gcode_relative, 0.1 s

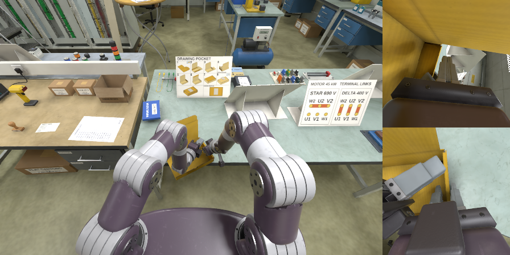R 512 -91 47, 44 23 -87, 54 -84 4, 24. L 547 -57 78, 83 -48 -29, 24 -16 96, 0. Base. Head 0 50. Camera 23 -1 829, 64 0 -77, 0 -100 0

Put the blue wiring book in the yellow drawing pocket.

T1 G91 G1 X-7.3 Y-2.3 Z12.5 A0.2 B0.2 C2.0 S29.4
T2 G91 G1 X-15.0 Y9.9 Z7.7 A0.0 B0.0 C0.0 S15.0
